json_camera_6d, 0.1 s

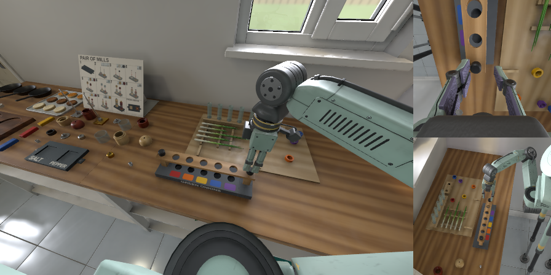R 141 71 443, 0 71 71, 25 -69 68, 44. Base. Camera 501, 0 -71 -71
{"arm": {"position": [0.141, 0.071, 0.443], "rotation": [-0.969, -0.174, 0.175, 0.247, -0.687, 0.684], "gripper": 0.044}, "base": [0.000, 0.000, 0.000]}

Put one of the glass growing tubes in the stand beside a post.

{"arm": {"position": [0.129, 0.026, 0.475], "rotation": [-0.969, -0.172, 0.176, 0.246, -0.686, 0.685], "gripper": 0.044}, "base": [0.000, 0.000, 0.000]}
